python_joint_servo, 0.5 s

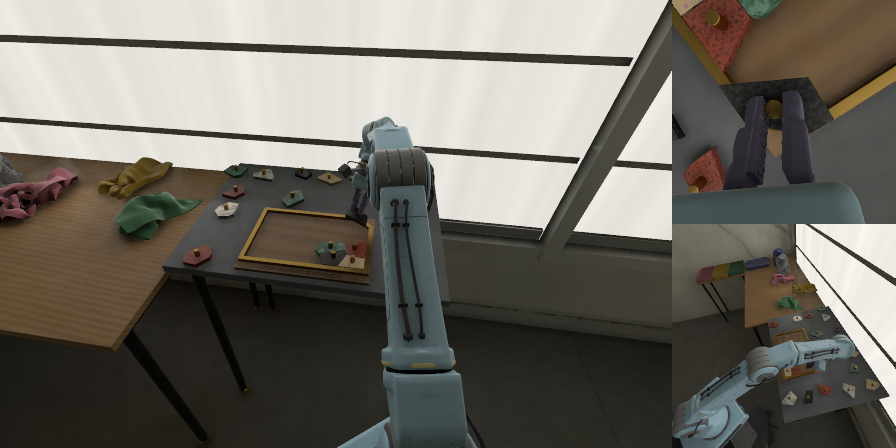R joints 25 57 -5 53 -20 123 -13, 613 -215 918, -26 49 -83, 88 48 1, 12. Torso joints 449. Base. Head -27 40. Camera 16 146 1446, 68 -35 -64, -45 -89 0
arm.servo_j([0.438, 0.990, -0.092, 0.927, -0.355, 2.150, -0.224])
arm.gripper.move(0.012)
torso.move(0.449)
base.move(0.000, 0.000, 0.000)
head.move(-0.470, 0.698)

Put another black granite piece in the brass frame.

arm.servo_j([0.438, 1.014, -0.092, 0.953, -0.346, 2.099, -0.236])
arm.gripper.move(0.008)
